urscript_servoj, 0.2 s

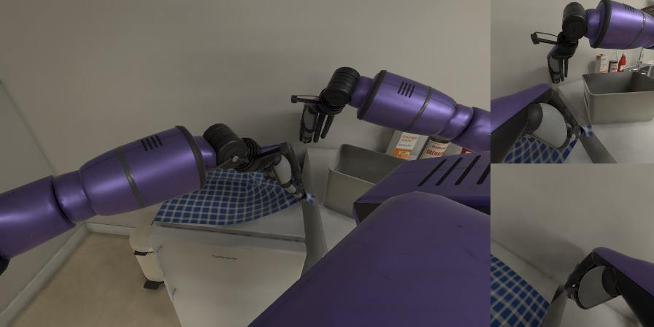R joints -33 83 45 118 50 -80 70, 642 -799 177, 12 -2 -99, 70 -70 10, 0, tips 25 83 213, 37 95 219, 7 95 217, -22 93 213, -48 96 191. L joints 87 -18 -88 78 -104 41 -128, 448 -535 157, -41 -36 -84, -55 83 -8, 0, tips 27 -70 216, 29 -95 218, 12 -79 110, -18 -75 98, -39 -73 89. Torso joints 436. Head -38 34. Camera 122 -53 641, 65 -51 -57, -61 -79 1
servoj([-0.5705, 1.4440, 0.7833, 2.0646, 0.8753, -1.3967, 1.2155]) # right
rq_move(255) # right
set_thumb([0.025, 0.083, 0.213]) # right
set_index([0.037, 0.095, 0.219]) # right
set_middle([0.007, 0.095, 0.217]) # right
set_ring([-0.022, 0.093, 0.213]) # right
set_little([-0.048, 0.096, 0.191]) # right
servoj([1.5131, -0.3055, -1.5385, 1.3631, -1.8235, 0.7185, -2.2344]) # left
rq_move(255) # left
set_thumb([0.027, -0.070, 0.216]) # left
set_index([0.029, -0.095, 0.218]) # left
set_middle([0.012, -0.079, 0.110]) # left
set_ring([-0.018, -0.075, 0.098]) # left
set_little([-0.039, -0.073, 0.089]) # left
set_torso([0.436])
set_head([-0.6615, 0.5929])

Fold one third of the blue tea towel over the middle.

servoj([-0.5713, 1.4437, 0.7842, 2.0685, 0.8725, -1.4000, 1.2184]) # right
rq_move(254) # right
set_thumb([0.029, 0.100, 0.206]) # right
set_index([0.036, 0.082, 0.214]) # right
set_middle([0.007, 0.090, 0.215]) # right
set_ring([-0.022, 0.094, 0.213]) # right
set_little([-0.048, 0.097, 0.191]) # right
servoj([1.5152, -0.3036, -1.5407, 1.3692, -1.8319, 0.7173, -2.2235]) # left
set_thumb([0.029, -0.096, 0.206]) # left
set_index([0.033, -0.070, 0.208]) # left
set_ring([-0.018, -0.076, 0.097]) # left
set_little([-0.038, -0.073, 0.089]) # left
set_head([-0.6611, 0.5900])
